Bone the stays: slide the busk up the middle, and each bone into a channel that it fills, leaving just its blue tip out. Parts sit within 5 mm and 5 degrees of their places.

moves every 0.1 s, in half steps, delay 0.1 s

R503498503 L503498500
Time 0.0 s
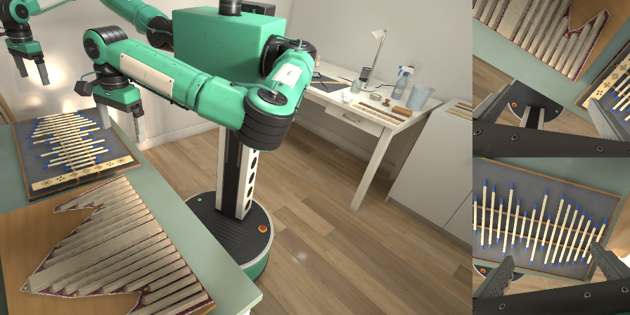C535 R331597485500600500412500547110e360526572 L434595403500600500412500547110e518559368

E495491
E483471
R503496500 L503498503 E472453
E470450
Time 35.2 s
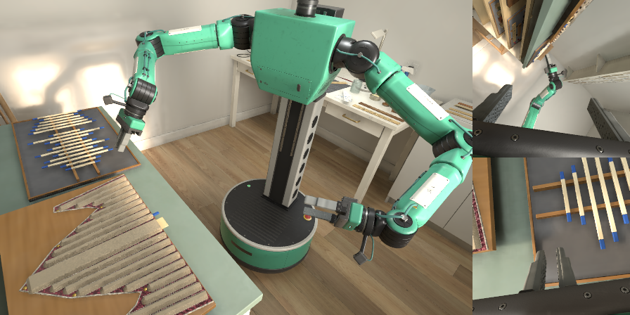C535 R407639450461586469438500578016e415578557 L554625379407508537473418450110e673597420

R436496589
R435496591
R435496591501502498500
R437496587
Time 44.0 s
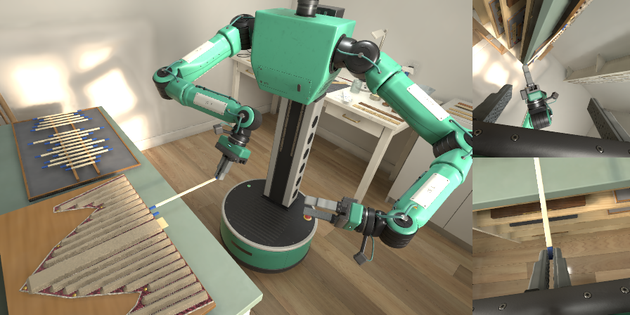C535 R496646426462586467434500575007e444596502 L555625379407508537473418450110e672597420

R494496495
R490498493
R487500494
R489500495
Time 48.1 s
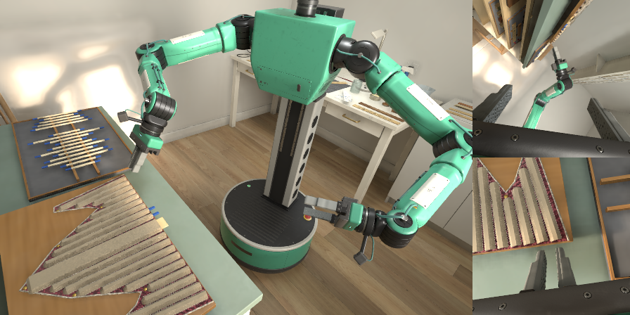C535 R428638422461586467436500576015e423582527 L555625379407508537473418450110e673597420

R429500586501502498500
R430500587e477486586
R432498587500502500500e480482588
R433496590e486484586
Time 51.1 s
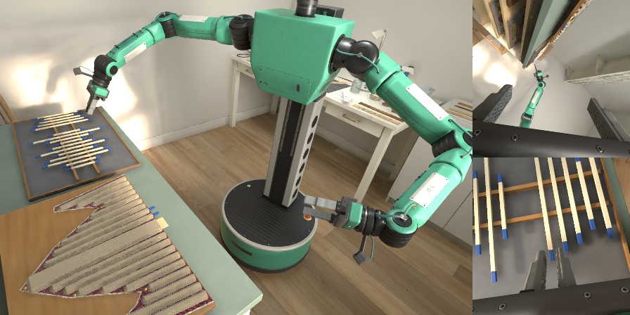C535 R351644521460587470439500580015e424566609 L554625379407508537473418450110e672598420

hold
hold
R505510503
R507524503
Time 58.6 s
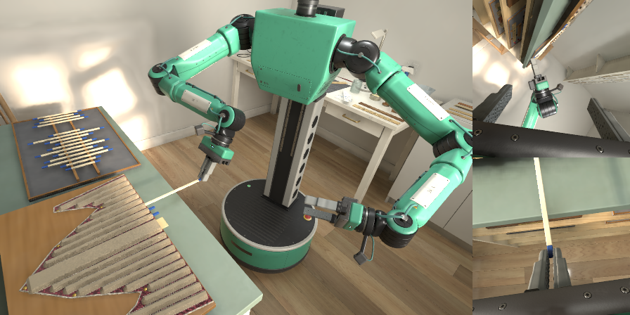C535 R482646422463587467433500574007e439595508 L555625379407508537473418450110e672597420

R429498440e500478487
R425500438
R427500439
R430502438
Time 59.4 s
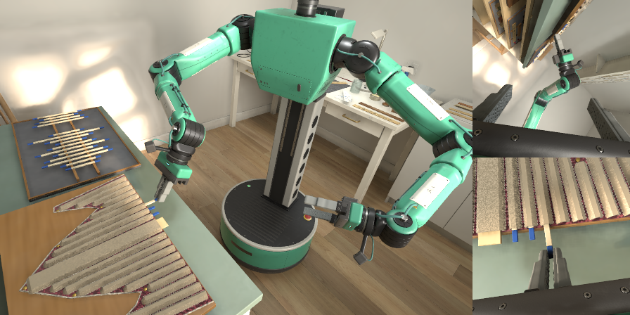C535 R454646397463587467433500575007e442589501 L555625379407508537473418450110e672597420

R484504492
hold
hold
R498504504500500500515
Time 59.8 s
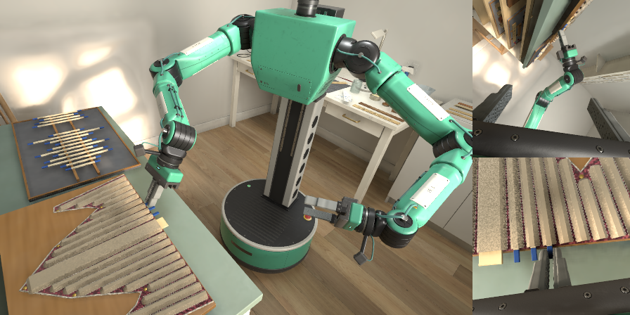C535 R449646392463587466433500574007e443588500 L555625379407508537473418450110e672597420

R498504504500500500508
hold
hold
R503496504
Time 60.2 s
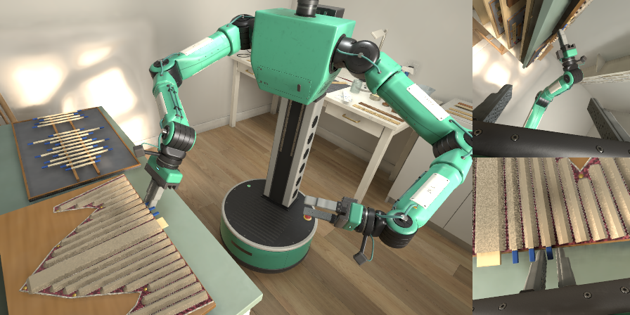C535 R448646392463587467433500574015e443588500 L554625379407508537473418450110e672597420

R507480508
R510462516
R489462541
R460472565
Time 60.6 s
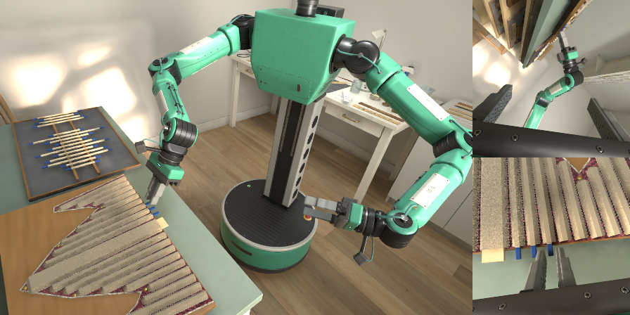C535 R449644393463587466433500574015e441587501 L554625378407508537473418450110e673597420

R437482581500502500500e444490571
R432490583e447490575
R430494582e452492579
R431496580500502500500e458494580
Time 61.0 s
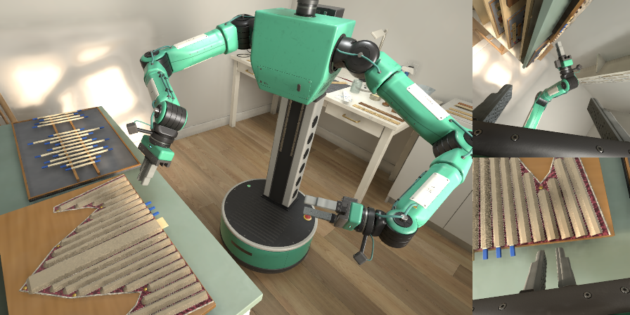C535 R438639409462586467434500575015e429585516 L554625379407508537473418450110e673597420

R431494585e462492581
R433496586e465490583
R436496585501502498500
R436498589
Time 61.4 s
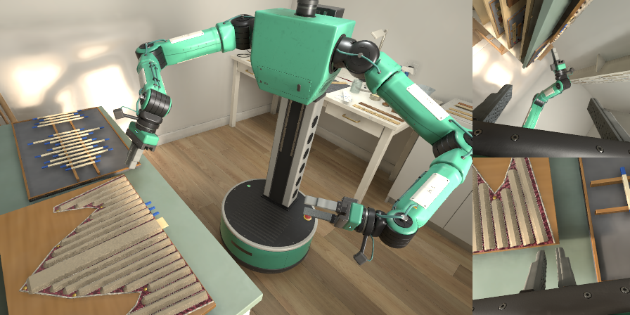C535 R424638426462586467434500575015e420583535 L555625379407508537473418450110e673597420

R433502590502502501500
R429502588
R429498586500502500500e488484585
R429496584e491476580
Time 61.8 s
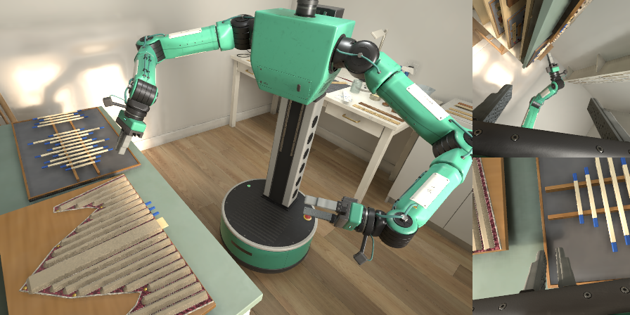C535 R409638445462587468435499576015e416581555 L555625379407508537473418450110e673597420

R431496585500502500500
R435498586500502500500
R434502584500502500500
R432502583500502500500
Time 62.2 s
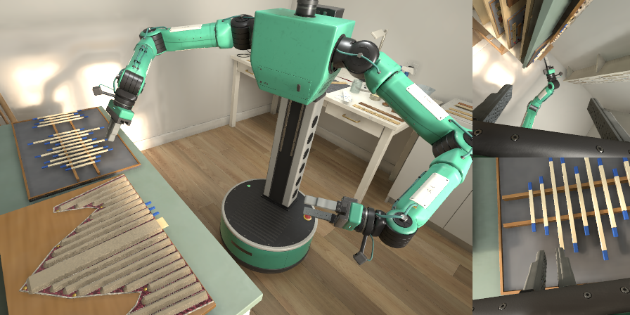C535 R394638464461587468436500577015e415576573 L554625379407508537473418450110e673597420

R432502583500502500500
R433500586500502500500
R435498586e512478559
R434498588500502500500e514478555
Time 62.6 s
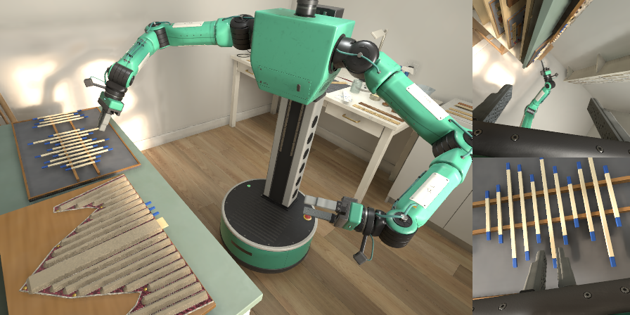C535 R379638482461587469437500578015e417573589 L554625379407508537473418450110e672597420

R433498586e513478548
R434500584500502500500
R437502581
R439508582500502500500
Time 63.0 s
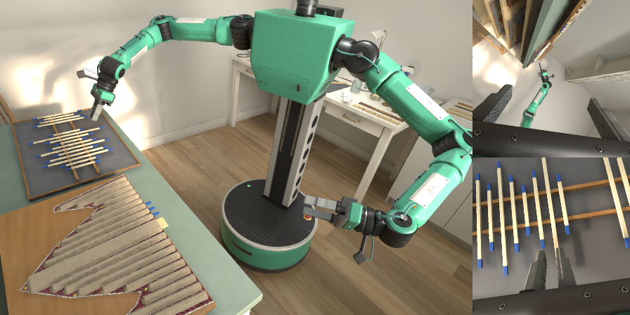C535 R364639500461587469438500579015e420568601 L554625379407508537473418450110e672598420

R438516584
R440520580
R450520569499502502500
R464518552
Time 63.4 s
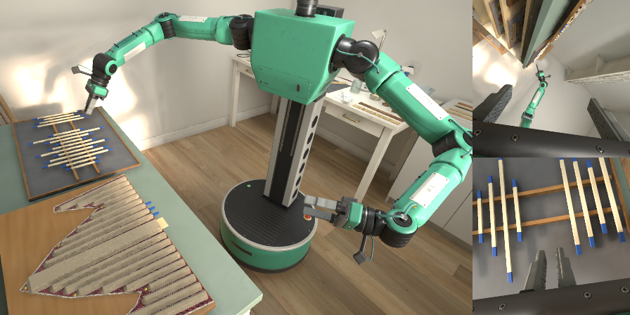C535 R350642518461587469439500579015e423566608 L554625379407508537473418450110e672598420

R481510531
hold
hold
hold
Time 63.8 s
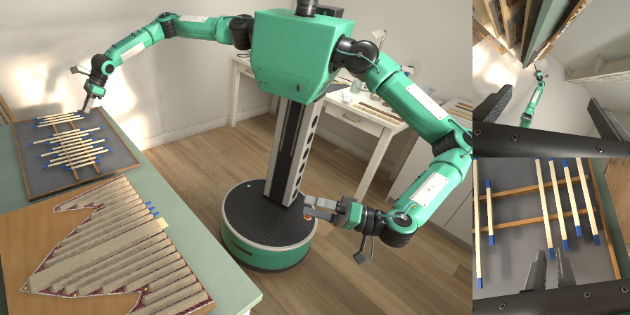C535 R345645525460586469439500579015e424566609 L554625379407508537473418450110e672598420

hold
hold
R503498499
hold
hold
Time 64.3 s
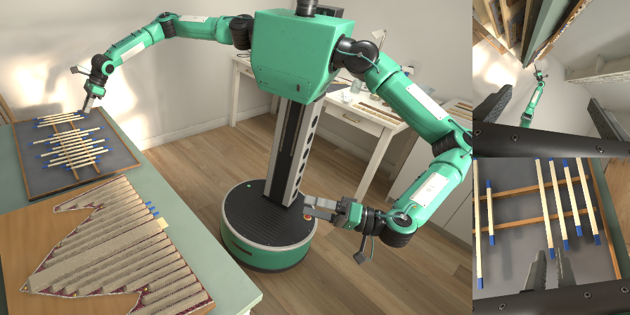C535 R345645525460586470439500580015e424566609 L554625379407508537473418450110e672598420

hold
R502510501
R502524501
R502532501
R504532500
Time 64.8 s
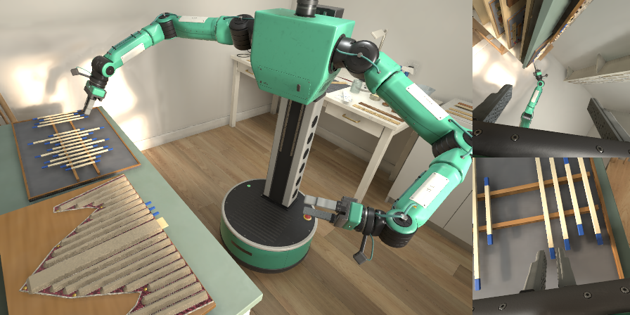C535 R345648525460586470439500580015e423567608 L554625379407508537473418450110e672598420

R504520500
R502506501
hold
hold
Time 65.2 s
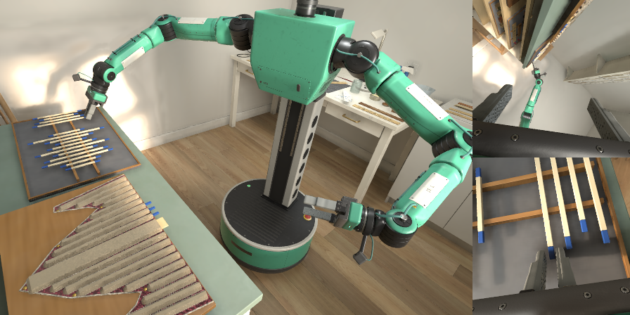C535 R346653524460586470439500580015e423568607 L554625379407508537473418450110e672598420

R502498501500500500485
hold
hold
hold
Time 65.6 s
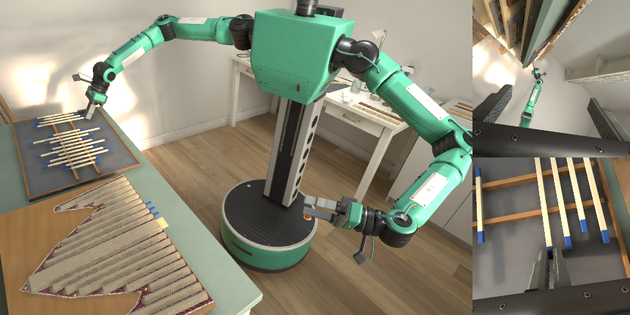C535 R346653524460586470439500580007e423569607 L554625379407508537473418450110e672598420

R502494501
R502482501
R505464498
R522442486
R542430471500498500500
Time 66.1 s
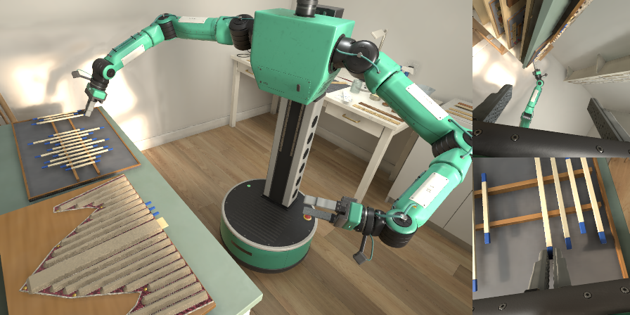C535 R346648524460586470439500580007e423567608 L554625379407508537473418450110e672598420

R565446460500496500500
R581470450500496500500
R589488447500496500500
R593496449500494500500
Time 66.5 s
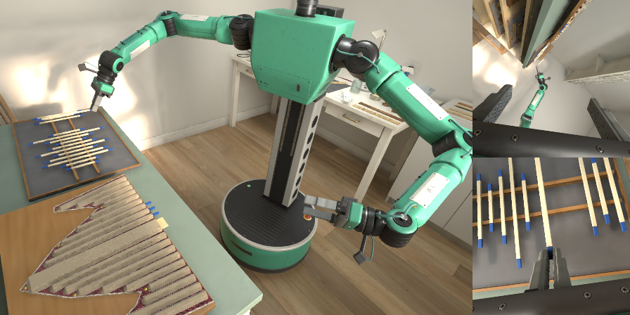C535 R361638514460586469438500578007e424565611 L554625379407508537473418450110e672598420

R594498451e493498488
R596500450501496498500
R596500446501494498500
R599504445500494500500
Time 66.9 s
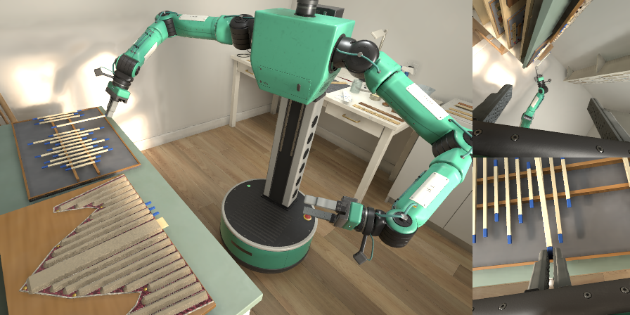C535 R381638503462587468435500576007e423565609 L554625379407508537473418450110e672597420

R597502444498494499500
R595502445
R593500444500496500500
R595498443500494500500
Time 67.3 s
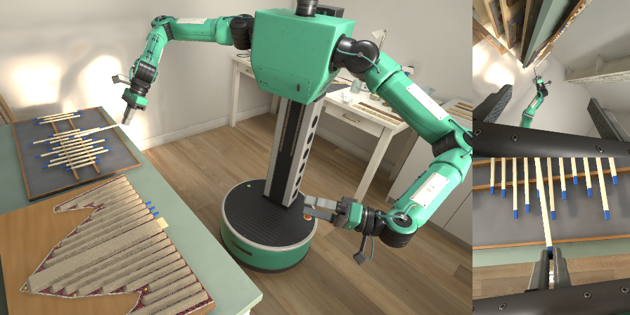C535 R402639491463587466432500574007e421569602 L554625379407508537473418450110e672598420

R595496445500494500500e483524432
R594498447500494500500
R595500448
R595504450500496500500
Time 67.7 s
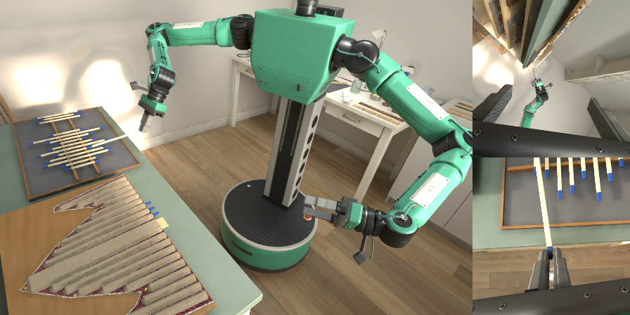C535 R423639479464587465429500571007e417575588 L554625379407508537473418450110e672597420

R594504447500494500500
R592502446500494500500e497530408
R593500444e500526401
R593498444500496500500
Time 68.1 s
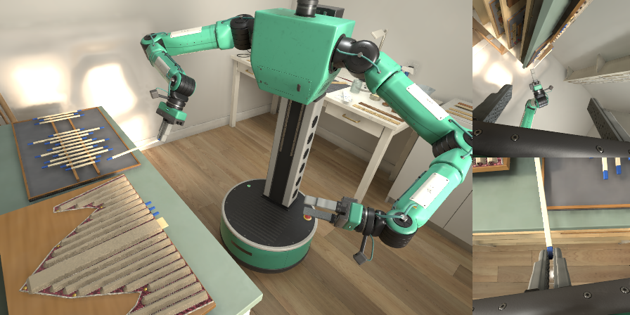C535 R443640467466587464427500568007e416582570 L554625379407508537473418450110e672597420

R580500452500494500500
R562504463
R532514480
R507524494
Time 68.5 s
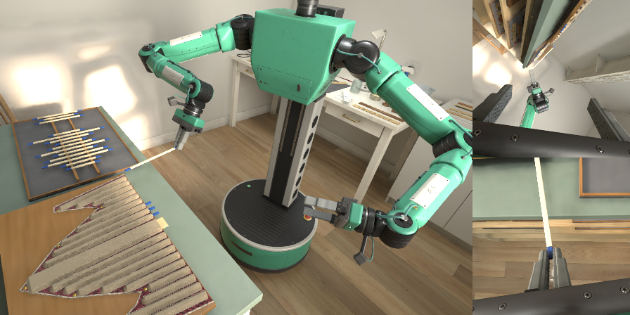C535 R459640457467587463425499566007e418589551 L555625379407508537473418450110e672597420

R495526502
R494520504
R496510503
hold
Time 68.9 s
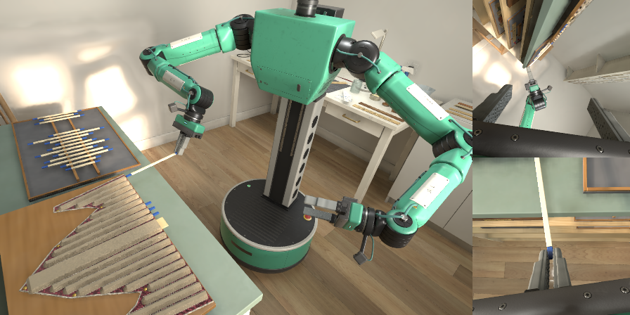C535 R458646456467587463425500566007e419591550 L554625379407508537473418450110e673597420

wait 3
R498500504
hold
hold
R499498502
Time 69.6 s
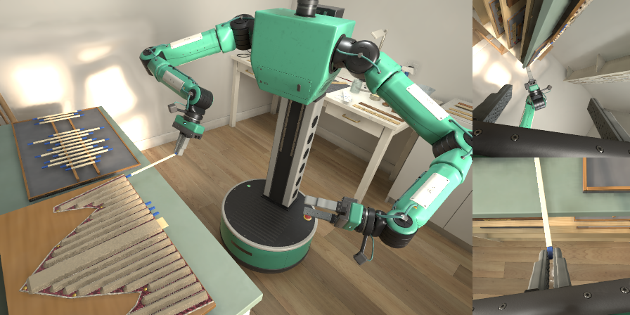C535 R458646456467587463425500566007e420592551 L555625379407508537473418450110e672597420

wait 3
R498496499
R495496496
R492498494
R492498494
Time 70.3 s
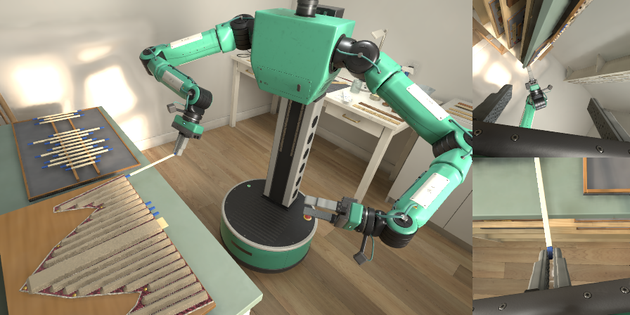C535 R457645456467587463425500566007e419591550 L555625379407508537473418450110e672597420

R494498493e498494495
R497498496e498492495
hold
hold
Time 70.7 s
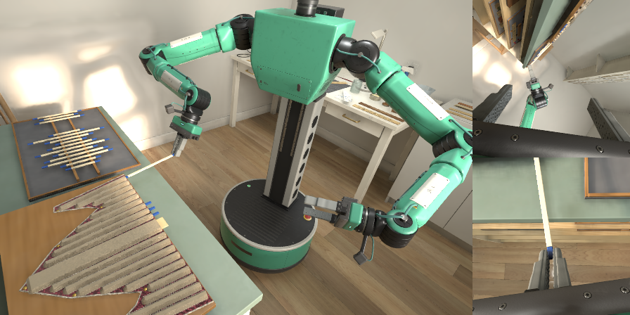C535 R456645454467587463425500566007e419590549 L554625379407508537473418450110e672597420

hold
R481496484
R460496463
R445498443
R434500429
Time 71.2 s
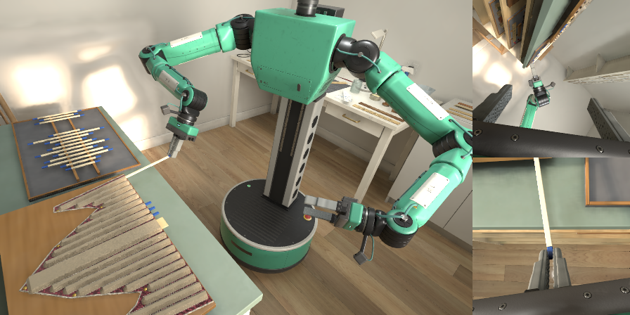C535 R452645450467587463425500566007e419590548 L555625379407508537473418450110e672597420

R427500421e505490456
R424500418e508488451
R422502417e512492446
R426502423e516498448
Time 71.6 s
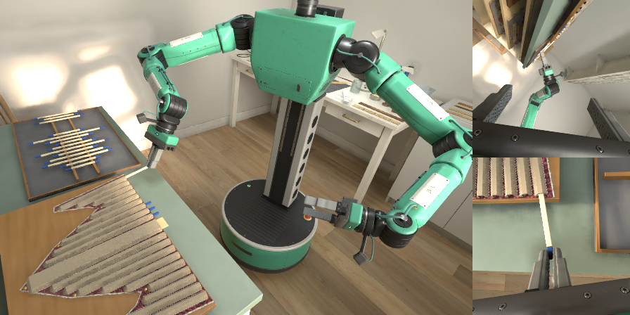C535 R436646433467587463425499566007e421588540 L554625379407508537473418450110e672597420

R449500449e513498459
R472502476
R488500492
hold
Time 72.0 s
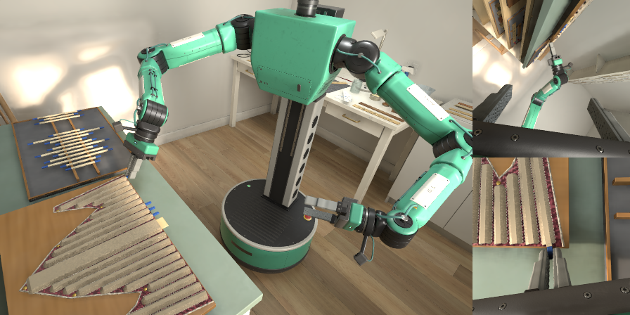C535 R425646420467587463425500566007e423587532 L555625379407508537473418450110e673597420

hold
hold
R495502502499500502514
R495502502500500500509
hold
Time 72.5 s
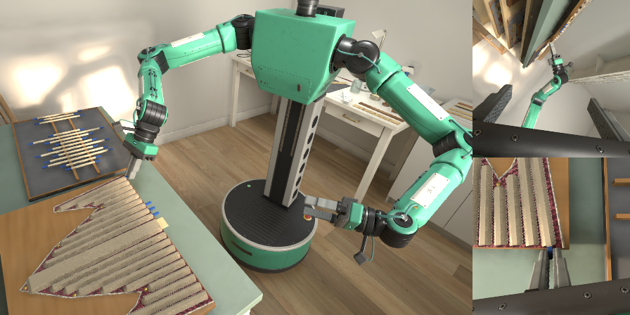C535 R425646420467587463425500566011e423587531 L555625379407508537473418450110e672597420

hold
R500492504
R506470510
R497458530
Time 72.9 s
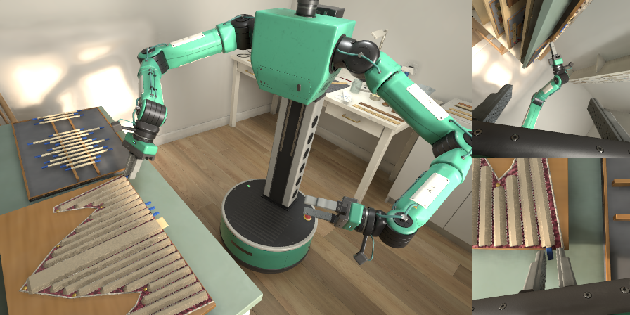C535 R425645420467587463425500566016e423587531 L554625379407508537473418450110e672597420

R471462557497502501500
R446478576497504501500
R437494583500504500500e478486580
R434502584501504498500e481482577
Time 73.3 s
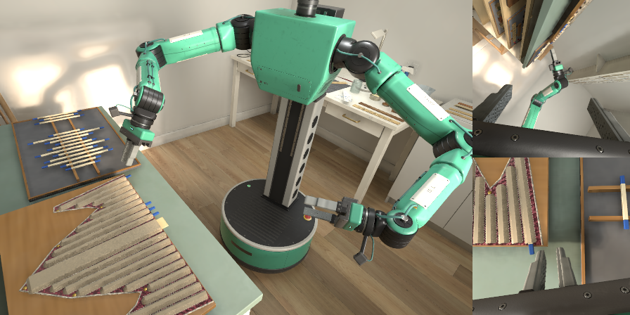C535 R419638431466586463426500567016e419584542 L555625379407508537473418450110e673597420

R431498585500504500500
R430496587500504500500
R432496587500506500500
R432498587
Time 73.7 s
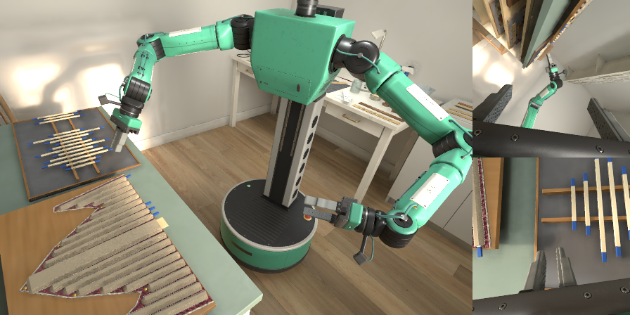C535 R405638449465586464428500569016e415580561 L554625379407508537473418450110e673597420

R430500587500504500500e501480573
R426502587500504500500e502474570
R423502588500504500500
R426504591500506500500
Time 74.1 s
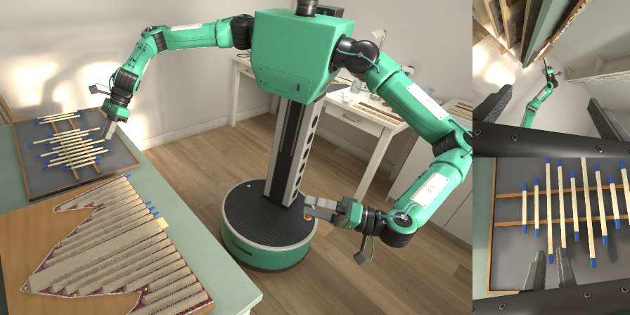C535 R389639467464586465430500572016e415576578 L554625379407508537473418450110e673597420

R431502595
R433496595500504500500
R434494593500504500500
R434494588500506500500
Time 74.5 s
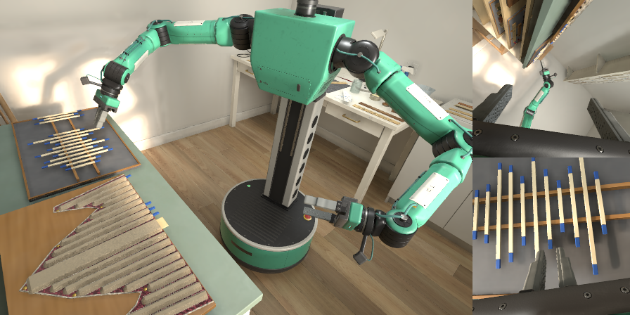C535 R373639487463587466433500574016e418572594 L554625379407508537473418450110e672597420

R434494584
R432496587500504500500
R430500591500504500500
R430504591502506501500
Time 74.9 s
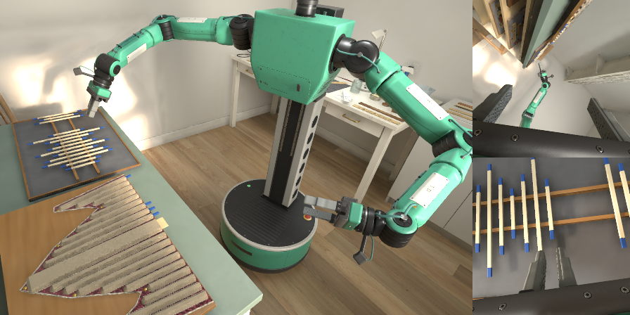C535 R358638506462587467435500576016e422568604 L554625379407508537473418450110e672597420

R429506590
R431512580500504500500
R432522578500506500500
R439526573
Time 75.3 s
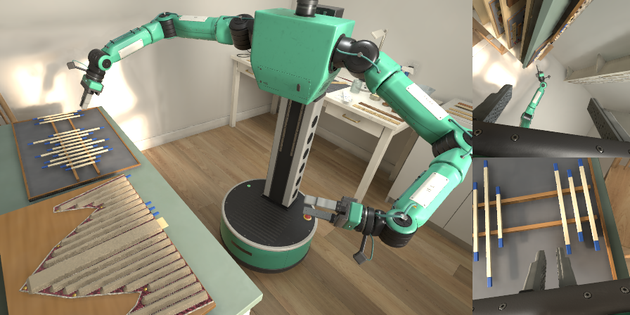C535 R343640525461587469438500578016e424566609 L554625379407508537473418450110e672597420

R454522560499502502500e496502494
R471514542499502502500
R487502518
hold
